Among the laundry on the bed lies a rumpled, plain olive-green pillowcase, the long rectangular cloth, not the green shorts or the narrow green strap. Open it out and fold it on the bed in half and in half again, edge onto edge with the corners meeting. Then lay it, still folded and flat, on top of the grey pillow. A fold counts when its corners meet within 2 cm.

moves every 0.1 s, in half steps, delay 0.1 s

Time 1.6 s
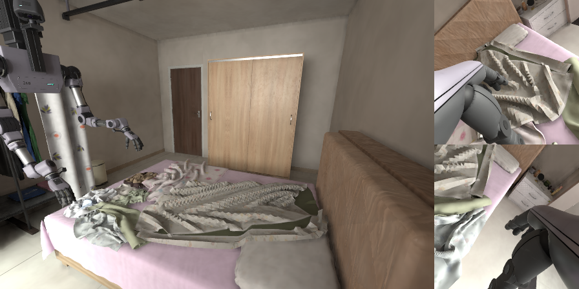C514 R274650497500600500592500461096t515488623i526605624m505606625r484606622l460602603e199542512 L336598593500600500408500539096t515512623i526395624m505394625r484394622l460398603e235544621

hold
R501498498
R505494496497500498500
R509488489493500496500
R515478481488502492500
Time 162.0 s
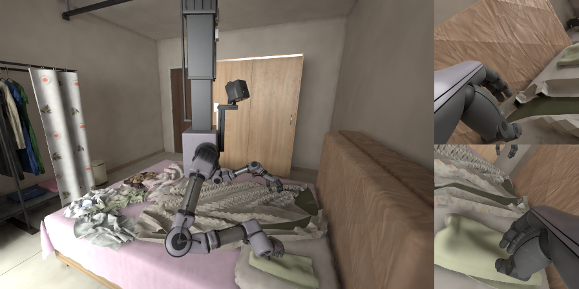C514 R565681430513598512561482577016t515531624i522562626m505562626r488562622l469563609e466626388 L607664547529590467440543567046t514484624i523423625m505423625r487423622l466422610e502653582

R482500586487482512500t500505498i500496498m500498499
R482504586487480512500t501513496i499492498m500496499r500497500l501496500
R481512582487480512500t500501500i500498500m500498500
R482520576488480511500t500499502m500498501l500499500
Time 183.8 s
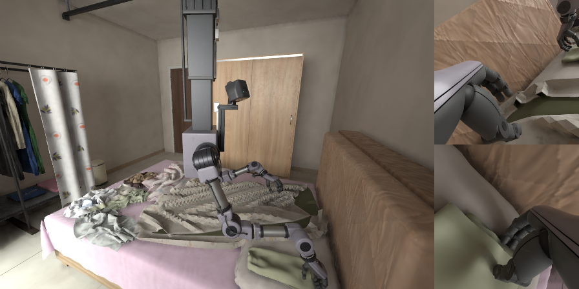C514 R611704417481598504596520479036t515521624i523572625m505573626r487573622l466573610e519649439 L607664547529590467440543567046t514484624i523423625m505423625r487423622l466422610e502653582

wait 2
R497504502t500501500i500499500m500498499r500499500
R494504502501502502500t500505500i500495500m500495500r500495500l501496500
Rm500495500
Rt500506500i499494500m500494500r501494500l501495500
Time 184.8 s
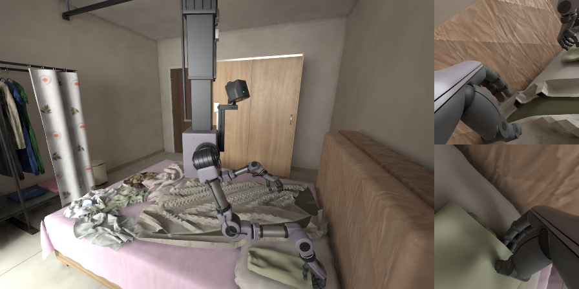C514 R611704417480598505595520478020t514529625i522564626m505563626r488564622l468564610e519649439 L607663547529590467440543567046t514484624i523423625m505423625r487423622l466422610e502653582

Rt500506499i499492499m500494499r500495500l501494500
Rt500507499i499492499m500493499r500495500l501494500
Rt500507499i499492499m500493499r500495500l501494500
Ri499493500m500494500r500495500l501494500
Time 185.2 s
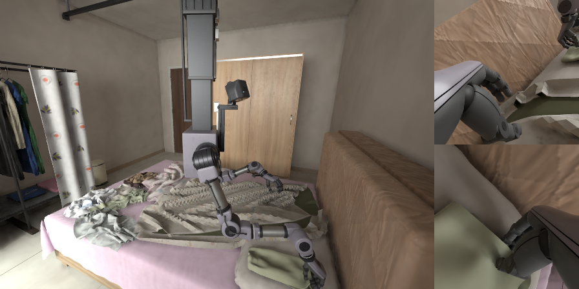C514 R610704417480598505595520478009t515533625i521557626m505557626r488557622l470557610e518649439 L607663547529590467440543567046t514484624i523423625m505423625r487423622l466422610e502653582

Ri499492499m500494500r500495500l501493499
R497500502t500502499i499491497m500493499r500494500
R496498501i499492498m500492499r501494500
R496496501t502516495i499490496m500495497
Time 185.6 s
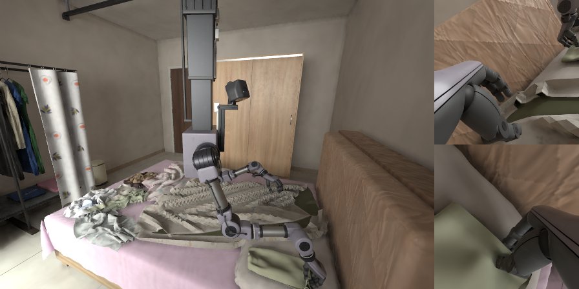C514 R610704417480598505595520478005t514532625i521551626m505551627r489550622l471549609e518649439 L607663547529590467440543567046t514484624i523423625m505423625r487423622l466422610e502653582

R494488502500500497500t503530489i499485494m500494495l500499500
R491482502499500496500t505538483i498480491m500492494
R488478501498500494500
R488476501498500494500i498478490m500489494
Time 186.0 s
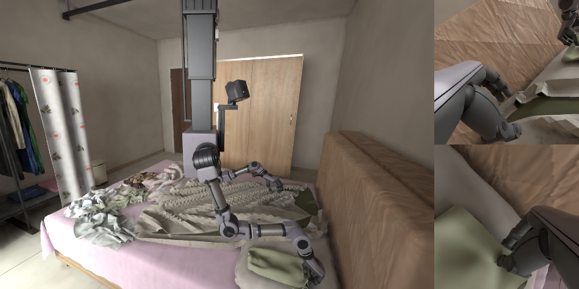C514 R609701418483598504596517478001t514536624i521551626m505553626r489547622l472548609e515651439 L607663547529590467440543567046t514484624i523423625m505423625r487423622l466422610e502653582

R490474503498500494500t505535483m500488494
R491474504500500493500
R489474506500500493500
R490476503498500494500
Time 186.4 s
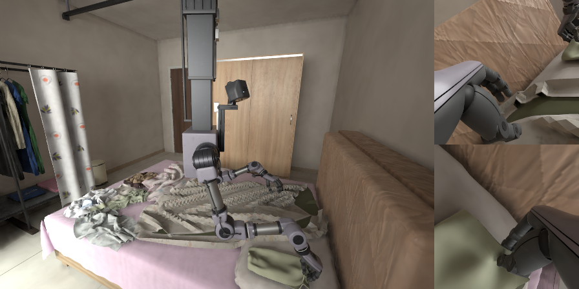C514 R607696418488599503597513478001t514536624i521551626m505553626r489547622l472548609e511652439 L607663547529590467440543567046t514484624i523423625m505423625r487423622l466422610e502653582

R493486500
R498494501
hold
hold
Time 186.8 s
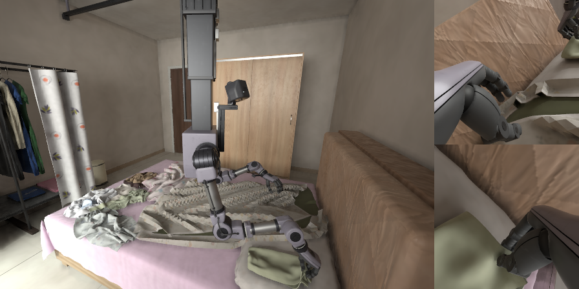C514 R606693419490599502597511478001t514536624i521551626m505553626r489547622l472548609e509652440 L607663547529590467440543567046t514484624i523423625m505423625r487423622l466422610e502653582

hold
hold
hold
R502500499
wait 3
